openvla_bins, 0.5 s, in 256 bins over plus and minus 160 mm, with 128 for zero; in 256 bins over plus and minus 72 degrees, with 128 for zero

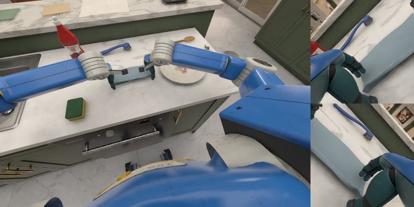R -27 -162 614, -2 48 87, -36 -82 45, 57, tips 15 11 124, 21 83 125, 4 83 126. L -212 -107 580, -1 49 87, 35 82 -46, 58, tips 15 -10 124, 21 -83 126, 4 -83 125. Base. Camera 471, 0 -52 -86

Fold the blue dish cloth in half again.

128 116 107 128 128 128 152 128 128 128 128 128 128 128 128 128 128 117 108 128 128 128 153 128 128 128 128 128 128 128 128 128 128 128 128
